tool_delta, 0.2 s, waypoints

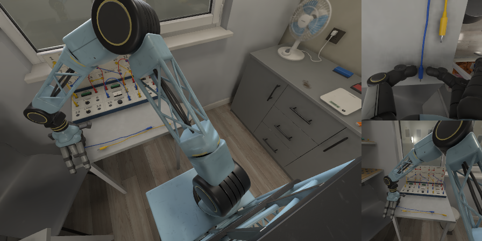R -489 687 340, 3 100 -6, 37 -7 -93, 18, tips 0 -22 158, 30 125 157, 0 19 160, -30 125 157. Base. Camera 692, 0 80 60, 100 0 0

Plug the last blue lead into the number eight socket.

R500499500500500500492t500505500i500500500m500495500r500500500 B500500499
